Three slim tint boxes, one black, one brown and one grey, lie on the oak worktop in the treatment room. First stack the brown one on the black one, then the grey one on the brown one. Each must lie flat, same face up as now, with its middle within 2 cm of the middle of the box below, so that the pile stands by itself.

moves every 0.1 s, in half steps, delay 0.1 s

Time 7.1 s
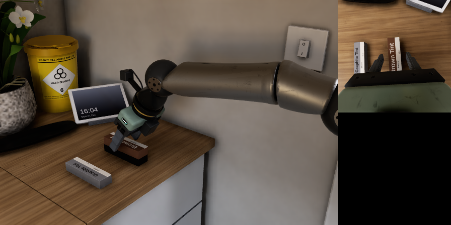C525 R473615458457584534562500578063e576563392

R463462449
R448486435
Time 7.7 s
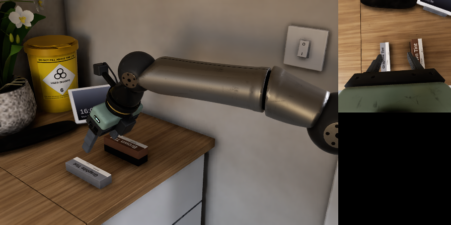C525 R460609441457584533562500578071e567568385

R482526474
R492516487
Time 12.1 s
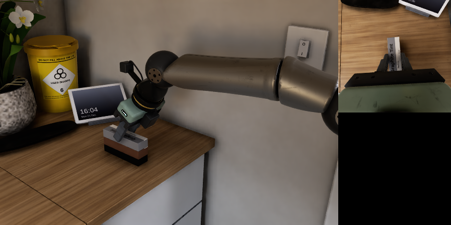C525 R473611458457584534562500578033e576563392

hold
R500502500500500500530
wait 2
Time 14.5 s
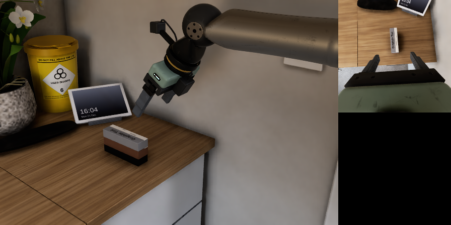C525 R491586444457584533562501579088e594547380

hold
hold
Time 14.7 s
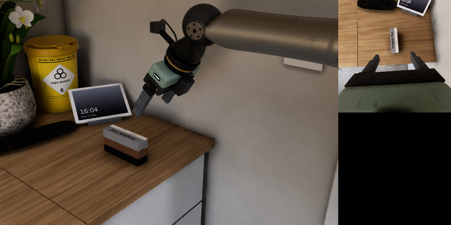C525 R491586444457584533562501579088e594547380

done
